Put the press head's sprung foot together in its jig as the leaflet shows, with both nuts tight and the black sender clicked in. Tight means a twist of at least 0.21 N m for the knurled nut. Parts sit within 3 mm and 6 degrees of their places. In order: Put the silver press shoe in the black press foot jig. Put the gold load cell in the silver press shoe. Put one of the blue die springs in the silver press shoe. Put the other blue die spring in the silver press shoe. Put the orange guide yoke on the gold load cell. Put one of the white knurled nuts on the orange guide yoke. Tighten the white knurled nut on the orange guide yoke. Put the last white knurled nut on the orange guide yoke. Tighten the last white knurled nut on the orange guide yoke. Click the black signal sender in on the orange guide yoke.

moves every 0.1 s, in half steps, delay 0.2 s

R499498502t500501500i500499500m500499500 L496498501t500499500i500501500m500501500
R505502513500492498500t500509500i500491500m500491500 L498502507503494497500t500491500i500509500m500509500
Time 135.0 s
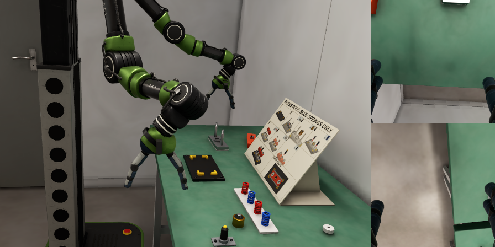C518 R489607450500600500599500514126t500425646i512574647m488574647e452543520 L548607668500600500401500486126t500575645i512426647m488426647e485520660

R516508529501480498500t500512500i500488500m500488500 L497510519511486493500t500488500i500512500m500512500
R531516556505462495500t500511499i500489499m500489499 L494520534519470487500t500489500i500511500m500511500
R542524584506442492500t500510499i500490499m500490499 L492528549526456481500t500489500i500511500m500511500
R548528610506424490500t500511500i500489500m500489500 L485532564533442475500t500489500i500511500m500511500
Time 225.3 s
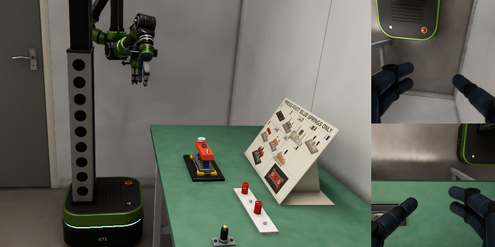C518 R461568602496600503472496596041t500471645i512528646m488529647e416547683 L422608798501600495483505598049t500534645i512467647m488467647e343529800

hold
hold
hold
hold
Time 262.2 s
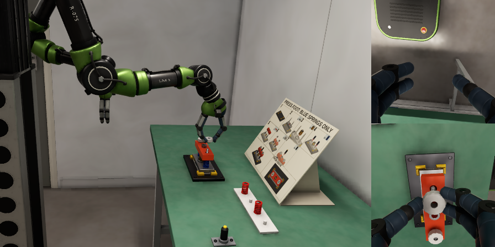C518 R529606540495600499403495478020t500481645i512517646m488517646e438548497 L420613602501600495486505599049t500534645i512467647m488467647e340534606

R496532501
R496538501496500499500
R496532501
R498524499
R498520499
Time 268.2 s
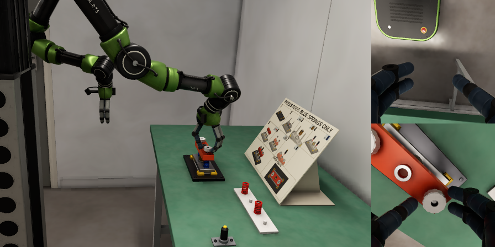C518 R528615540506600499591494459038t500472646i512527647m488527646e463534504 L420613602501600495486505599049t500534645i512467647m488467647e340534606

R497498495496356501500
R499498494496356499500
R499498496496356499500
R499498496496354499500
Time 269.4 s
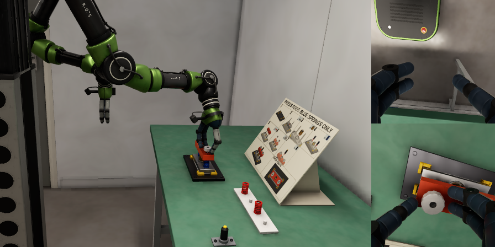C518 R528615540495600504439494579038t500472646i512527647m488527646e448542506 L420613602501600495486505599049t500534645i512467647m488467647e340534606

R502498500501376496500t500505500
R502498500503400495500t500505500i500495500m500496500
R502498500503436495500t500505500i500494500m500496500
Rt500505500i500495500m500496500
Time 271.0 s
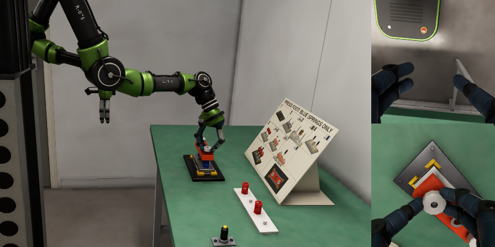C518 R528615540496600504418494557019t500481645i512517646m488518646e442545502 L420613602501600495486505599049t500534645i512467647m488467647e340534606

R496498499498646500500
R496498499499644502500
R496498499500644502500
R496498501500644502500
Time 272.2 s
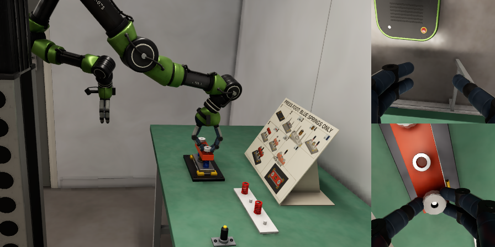C518 R528615540506600498599493488019t500482645i512517646m488518646e466531508 L420613602501600495486505599049t500534645i512467647m488467647e340534606

R500498500504646499500
R500498500504646499500
R500498498504646499500
R500498498504646499500t500515495
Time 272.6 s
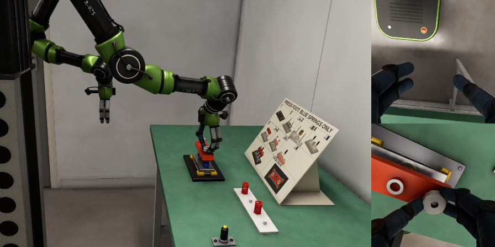C518 R528615540503600494554494416019t500482645i512517646m488518646e458538501 L420613602501600495486505599049t500534645i512467647m488467647e340534606

R500498498501646498500
R500498498501642498500t500511496i500491497m500491497
R500498498503626495500t500504499i500497499m500497499
R500498498503600495500t500499500i500501500m500501500
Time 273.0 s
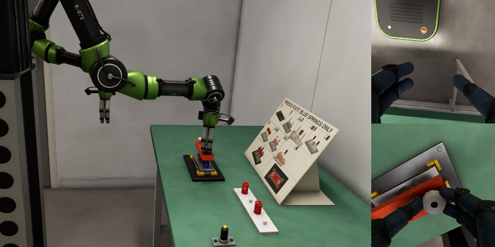C518 R528615540497600494468493405019t500481645i512517646m488518646e446545496 L420613602501600495486505599049t500534645i512467647m488467647e340534606

R500498500501562496500t500499500i500503500m500503500
R500498500501530498500t500498499i500504500m500504500
R500498500500510498500t500497499i500505500m500504500
Rt500493500i500509500m500506500
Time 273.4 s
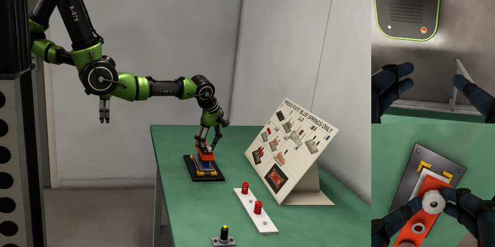C518 R528615540496600497423495436024t500479645i512519646m488520646e439547496 L420612602501600495486505599049t500534645i512467647m488467647e340534606

Rt500495501
Ri500504500
R498498499500494500500t500499500
R498498499500470500500t500499500
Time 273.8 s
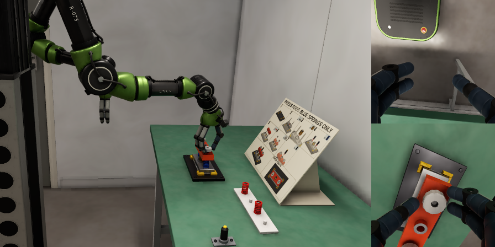C518 R528615540496600497421495438036t500473645i512527647m488526646e438547496 L420613602501600495486505599049t500534645i512467647m488467647e340534605

R496498499500440500500
R496498499500404500500
R496496501500378500500
R500496502502362500500
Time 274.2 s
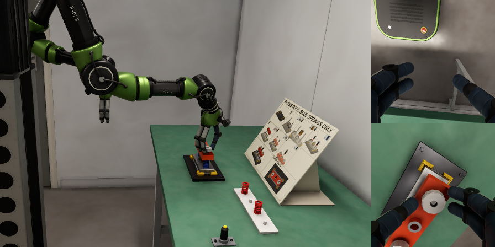C518 R528615540497600496437495422038t500472645i512527647m488526646e439547496 L420613602501600495486505599049t500534645i512467647m488467647e340534606

R500496502502356500500
R498496500502354501500
R498496499500356502500
R496496499500356502500
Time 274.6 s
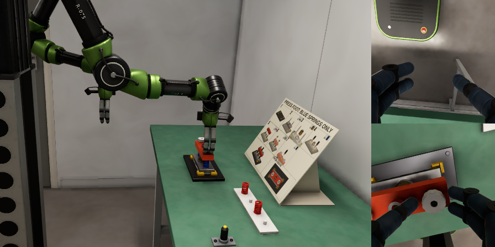C518 R528615540502600494515494401038t500472645i512527647m488526646e448544497 L420613602501600495486505599049t500534645i512467647m488467647e340534606

R496496499499356502500
R495496497499356502500
R497496497498356500500
R497496497498354500500
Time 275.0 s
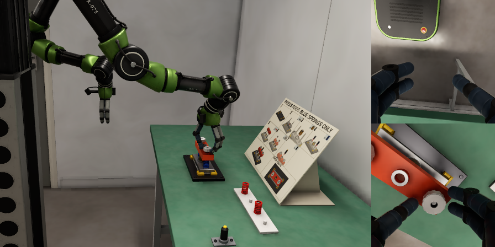C518 R528615540506600498586494449038t500472645i512527647m488526646e460536502 L420613602501600495486505599049t500534645i512467647m488467647e340534606

R497498497496354501500
R497498495496356501500
R499498494496356501500
R499498496496356499500
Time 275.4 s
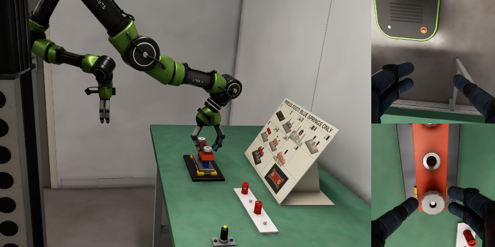C518 R528615540506600503594494535038t500472645i512527647m488526646e467530509 L420613602501600495486505599049t500534645i512467647m488467647e340534606

R499498496496354499500
R501498496497354497500
R501498496497354497500
R501498498497356497500
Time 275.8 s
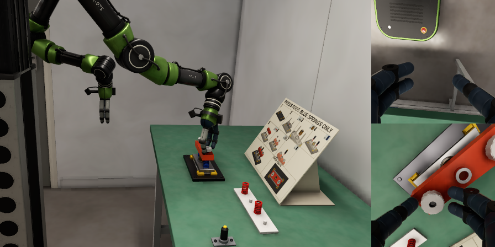C518 R528615540501600506533494594038t500472645i512527647m488526646e462532512 L420613602501600495486505599049t500534645i512467647m488467647e340534606

R501498498497356497500
R501498498499356496500
R502500500499354496500
R502500500501354496500
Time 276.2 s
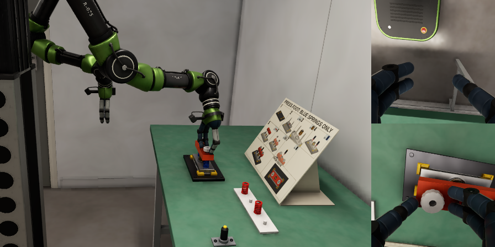C518 R528615540496600505448494585038t500472645i512527647m488526646e451540508 L420613602501600495486505599049t500534645i512467647m488467647e340534606

R502500500501358496500t500504500i500496500m500497500
R502498500501376496500t500505500i500495500m500496500
R502498500501400496500i500495500
R502498500503436495500t500505500i500495500m500496500
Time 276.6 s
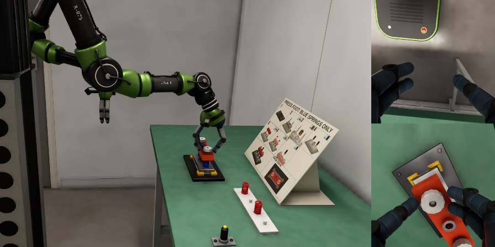C518 R528615540493600500401493514034t500474645i512525647m488525646e441546501 L420613602501600495486505599049t500534645i512467647m488467647e340534605

Rt500505500i500495500m500496500
Rt500505500i500495500
Rt500499500i500498500m500496500
R498500499500500500500t500502499i500498499m500499500
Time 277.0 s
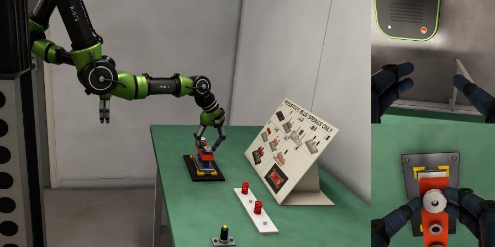C518 R529615540496600499403496478024t500479645i512520647m488521646e438547497 L420613602501600495486505599049t500534645i512467647m488467647e340534605

R498500499500506500500t500509497i500493498m500495499
R498500499500530500500t500515494i500489496m500491497
R498500499500560500500t500517494i500488496m500489496
R497500497500596502500i500488496m500489496
R495498497500624500500
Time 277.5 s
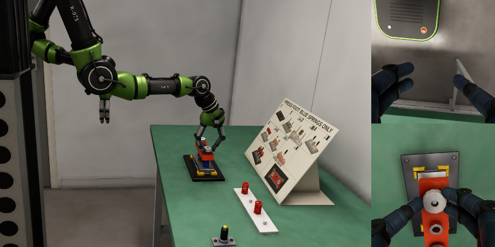C518 R529615540495600500401495487021t500481645i512518646m488519646e438547498 L420613602501600495486505599049t500534645i512467647m488467647e340534606

R496498499500640500500
R496498499498644499500
R496498499498646500500
R496498499498646500500
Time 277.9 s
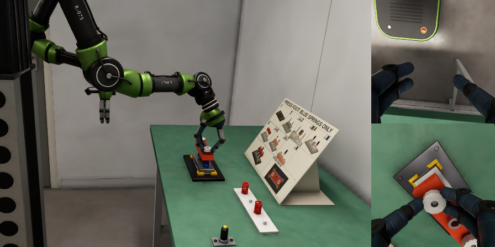C518 R528615540495600503412494548020t500481645i512517646m488519646e442545502 L420613602501600495486505599049t500534645i512467647m488467647e340534606

R496498499498646500500
R496498501499644502500
R496498501500644502500
R496498501500646502500
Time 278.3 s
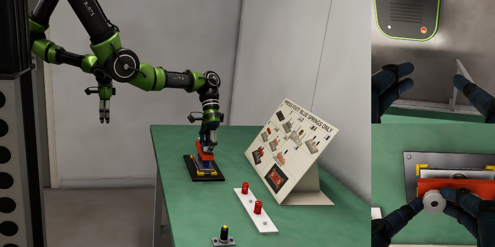C518 R528615539500600506482494598020t500481645i512517646m488519646e453538509 L420612602501600495486505599049t500534645i512467647m488467647e340534606

R496498501500646502500
R497498503500646502500
R499498502500646502500
R499498502502646501500
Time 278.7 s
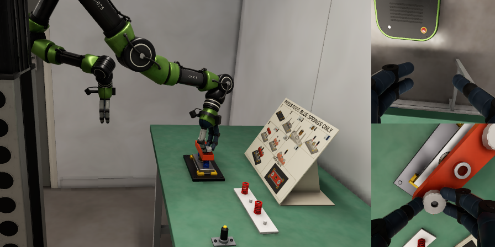C518 R528615540505600504564494577020t500481645i512517646m488519646e465531512 L420613602501600495486505599049t500534645i512467647m488467647e340534606

R499498502502644501500
R499498502504644501500
R500498500504646501500
R500498500504646499500
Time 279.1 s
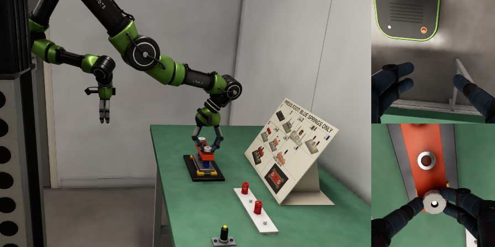C518 R528615540506600499600494499020t500481645i512517646m488519646e467530508 L420613602501600495486505599049t500534645i512467647m488467647e340534606

R500498500502646500500
R500498500502646500500
R500498500502646500500
R500498498504646499500
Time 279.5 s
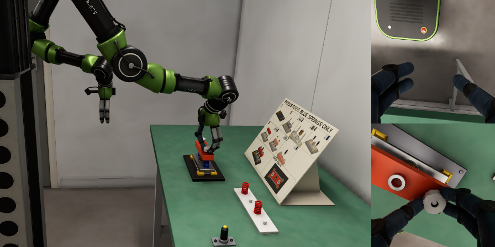C518 R528615540504600495562494422020t500481645i512517646m488519646e458538501 L420613602501600495485505599049t500534645i512467647m488467647e340534606

R500500498501644498500
R499498496501642498500t500512496i500492497m500492497
R500498498501624496500t500504499i500497499m500497499
R500498498501602496500t500499500i500501500m500501500
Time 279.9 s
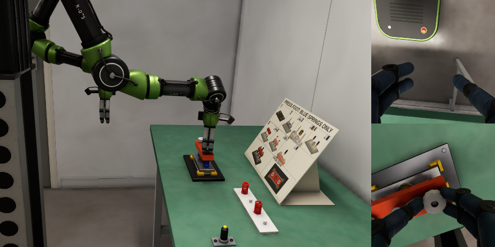C518 R528615540498600494479494402020t500481645i512517646m488519646e446545497 L420613602501600495486505599049t500534645i512467647m488467647e340534606

R500498500501564496500t500498500i500502500m500502500
Rt500497500i500503500m500503500
Rt500496500i500504500m500504500
Rt500494500i500508500m500506500
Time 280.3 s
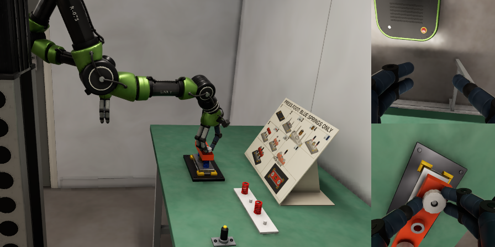C518 R528615540496600497424495435024t500479645i512519646m488521646e439547496 L420613602501600495486505599049t500534645i512467647m488467647e340534606

Ri500506500m500504500
hold
R498500499500494500500
R498498499500470500500t500499500
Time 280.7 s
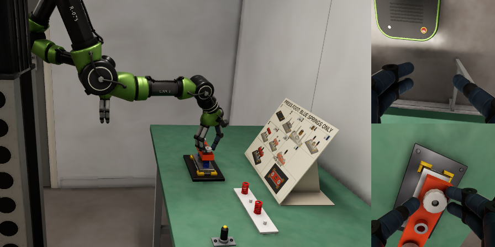C518 R529615540497600497421495438035t500473645i512526646m488526646e438547496 L420613602501600495486505599049t500534645i512467647m488467647e340534605

R497498497500440500500
R497498497500404500500
R496498499500378500500
R498496500500362500500
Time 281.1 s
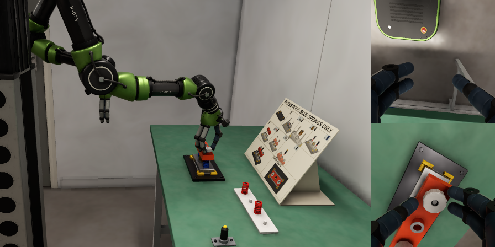C518 R528615540497600496432495427038t500472645i512527646m488526646e439547496 L420613602501600495486505599049t500534645i512467647m488467647e340534606

R498494500500356500500
R498496500500354502500
R498496499500356502500
R496498499500356502500
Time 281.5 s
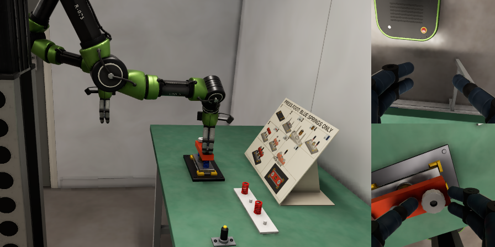C518 R528615540501600494504494400038t500472645i512527646m488526646e448544497 L420613602501600495486505599049t500534645i512467647m488467647e340534606

R495496497500356502500
R495498497499354502500
R497496497497356503500
R497496497497356503500
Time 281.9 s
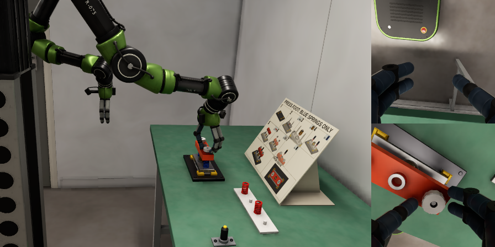C518 R528615540506600497580494440038t500472645i512527646m488526646e460537502 L420613602501600495486505599049t500534645i512467647m488467647e340534606

R497496497496356501500
R497498497496354501500
R497498495496354499500
R499498496498356499500
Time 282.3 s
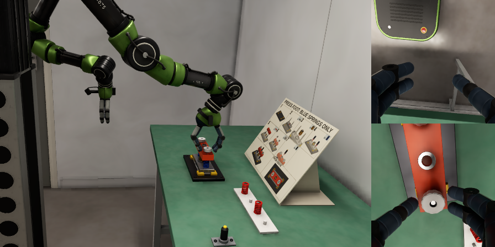C518 R528615540506600503597494524038t500472645i512527646m488526646e467530509 L420613602501600495486505599049t500534645i512467647m488467647e340534606

R501498496498356499500
R501498496498356499500
R501498496495354497500
R501498496497354497500
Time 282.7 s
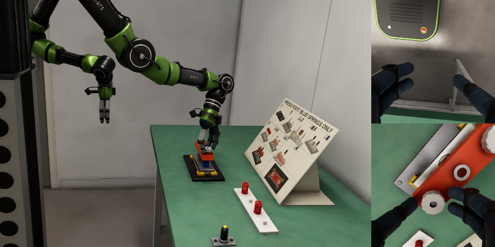C518 R528615540502600507543493590038t500472645i512527646m488526646e462532512 L420613602501600495486505599049t500534645i512467647m488467647e340534606

R501498498497354497500
R501498498499356496500
R502500500499356496500
R500500500501356496500
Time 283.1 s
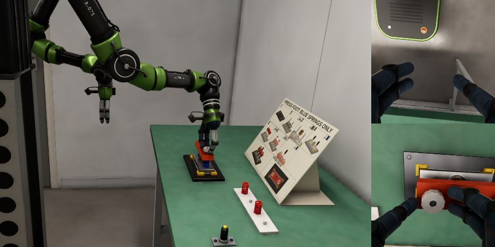C518 R528615540496600505457494590038t500472645i512527646m488526646e451540508 L420613602501600495486505599049t500534645i512467647m488467647e340534606

R500500500501358496500t500504500i500496500m500497500
R502500500501374496500i500495500m500496500
R502498500503398495500t500504500
R504498499503438495500t500504500i500495500m500496500
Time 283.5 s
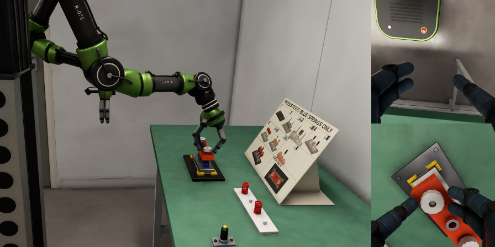C518 R528616540493600500401493514034t500474645i512525646m488525646e439547499 L420613602501600495486505599049t500534645i512467647m488467647e340534605

R502498500t500504500i500495500m500496500
R500498498501492498500t500504500i500495500
Rt500504500i500501500m500496500
Rt500499501i500501500
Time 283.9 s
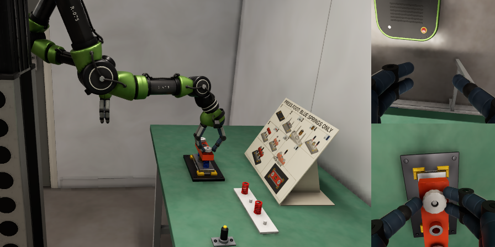C518 R529615540495600499402495478026t500478645i512521647m488521646e438547497 L420613602501600495486505599049t500534645i512467647m488467647e340534605

R498500499500504500500t500501499i500498499m500501500
R498500499500528500500t500507497i500493498m500496498
R498500499500560500500t500513495i500489497m500492497
R497500497500598502500t500514495i500489497m500490497
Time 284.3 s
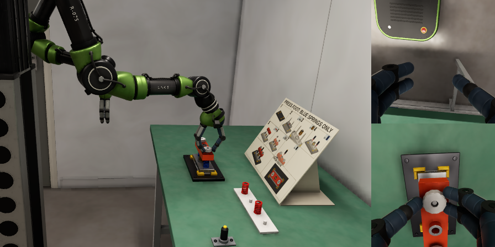C518 R529615540496600499402496478025t500479646i512521647m488519646e438548497 L420613602501600495486505599049t500534645i512467647m488467647e340534606

R497500497500624500500t500512496i500492497m500493498
R497498497500638500500
R495498497498644500500t500513495i500491497m500492497
R496498499498644500500t500515495i500490497m500491497
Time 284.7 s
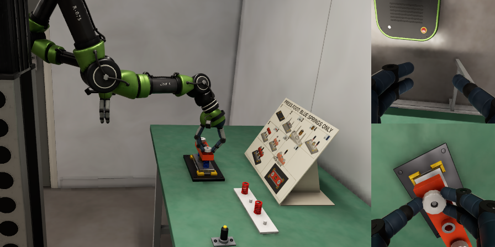C518 R528616540495600502404494528021t500480645i512518646m488518646e440546501 L420613602501600495486505599049t500534645i512467647m488467647e340534606

R496498499498646500500t500515494i500489496m500490497
R496498499498644500500
R496498499500644502500
R496498501500644502500
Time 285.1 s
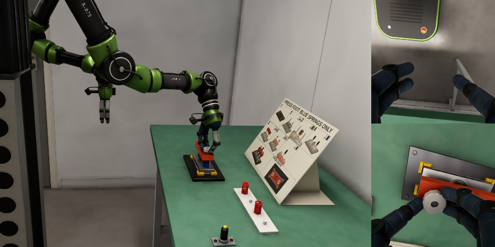C518 R528616539499600506460494592021t500480645i512518646m488518646e450540508 L420613602501600495486505599049t500534645i512467647m488467647e340534606

R496498501500646502500
R496498501500644502500
R498498500501644504500
R499498502503644503500
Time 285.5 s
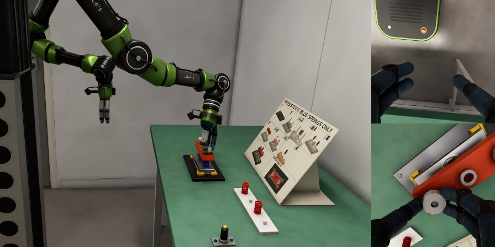C518 R528616539504600505546494589020t500481644i512518646m488518646e462532512 L420613602501600495486505599049t500534645i512467647m488467647e340534606

R499498502502646501500
R499498502502646501500
R499498502504646501500
R500498502504646501500
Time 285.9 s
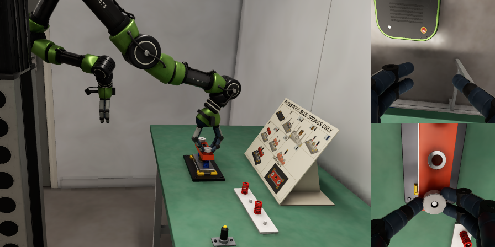C518 R528616540506600500598494521020t500481644i512518646m488518646e468529510 L420613602501600495486505599049t500534645i512467647m488467647e340534606

R500498502504646499500
R500498500504646499500
R500498500504646499500
R502498500504644499500
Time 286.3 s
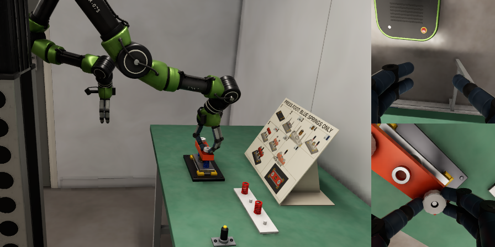C518 R528616540504600495570493429020t500481644i512518646m488518646e458538501 L420613602501600495486505599049t500534645i512467647m488467647e340534606

R502498500503644497500
R501498498503646497500
R500498498503642495500t500511497i500491498m500493498
R500498498503626495500t500504499i500497499m500498499
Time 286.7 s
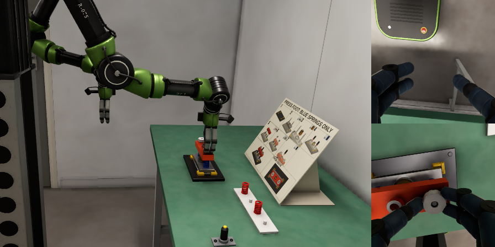C518 R528616540499600493501493400020t500481644i512518646m488518646e449543497 L420613602501600495486505599049t500534645i512467647m488467647e340534606

R500498498501602496500t500499500i500501500m500501500
R500498500501564498500t500498500i500502500m500502500
R500498500t500498500i500504500m500504500
Rt500497500i500505500m500504500
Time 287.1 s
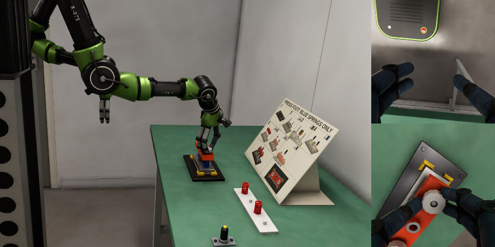C518 R528616540496600496430494429023t500479645i512518646m488518646e440547496 L420613602501600495486505599049t500534645i512467647m488467647e340534606

Rt500495500i500506500m500506500
hold
R498498499500496498500i500503500
R498498499500472498500m500502500
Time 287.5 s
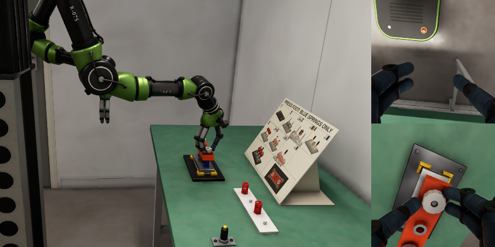C518 R528616540496600497422495438031t500475645i512523646m488523646e439547496 L420613602501600495486505599049t500534645i512467647m488467647e340534605

R496498499500440500500
R498496499500404500500m500501501
R498496500500378500500
R499496502502364500500i500501500
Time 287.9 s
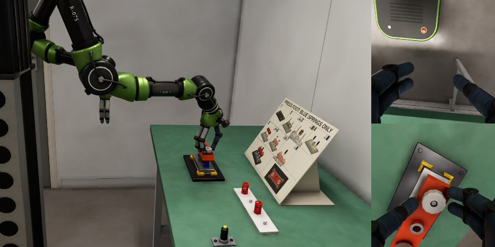C518 R528616540497600496432495427037t500472645i512526646m488526646e439547496 L420613602501600495486505599049t500534645i512467647m488467647e340534605

R499496502502358500500
R498496500502356501500
R498496499500356502500
R496496499499358502500
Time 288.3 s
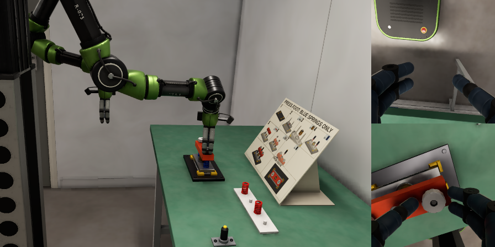C518 R528616540501600494503494400038t500472645i512527646m488527647e448544497 L420613602501600495486505599049t500534645i512467647m488467647e340534606

R496496499499358502500
R495498497499358502500
R497498497499358502500
R497498497498358500500
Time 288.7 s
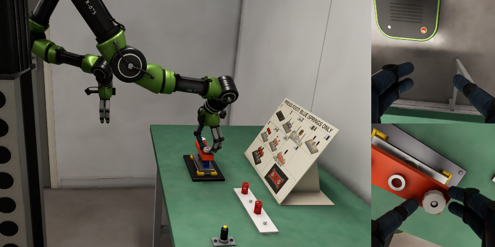C518 R528615540505600497579494439038t500472645i512527646m488527647e460537502 L420613602501600495486505599049t500534645i512467647m488467647e340534606

R497496497498356500500
R497496497498356500500
R499498494496358501500
R499498496496358499500
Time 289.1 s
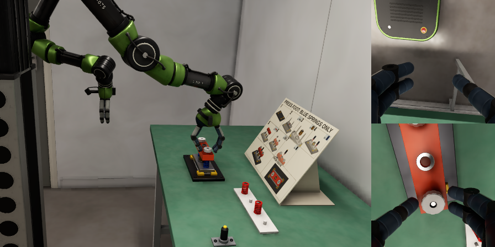C518 R528615540506600502598494521038t500472645i512527646m488527647e467530509 L420613602501600495486505599049t500534645i512467647m488467647e340534606

R501498496498358499500
R501500496497356497500
R501500496497360497500t500503501i500497501m500495500
R499500496497376497500t500504501i500496501m500494500
